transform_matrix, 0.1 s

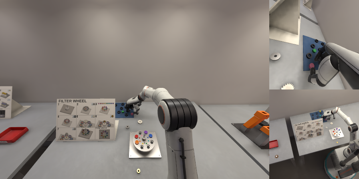R 695 162 24, 0 0 -100, 51 86 0, 17, tips 24 39 155, 24 94 156, 9 62 105, -14 57 93, -30 56 84. Base. Camera 33 154 629, 88 -2 -47, -3 -100 0
matrix: -0.861 0.508 -0.001 0.695 0.508 0.861 0.000 0.162 0.001 -0.001 -1.000 0.024; gripper: 0.017; thumb: 0.024 0.039 0.155; index: 0.024 0.094 0.156; middle: 0.009 0.062 0.105; ring: -0.014 0.057 0.093; little: -0.030 0.056 0.084
base: 0.000 0.000 0.000

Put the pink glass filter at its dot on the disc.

matrix: -0.861 0.508 0.000 0.695 0.508 0.861 0.001 0.161 0.000 0.001 -1.000 0.023; middle: 0.009 0.062 0.106; ring: -0.014 0.058 0.093
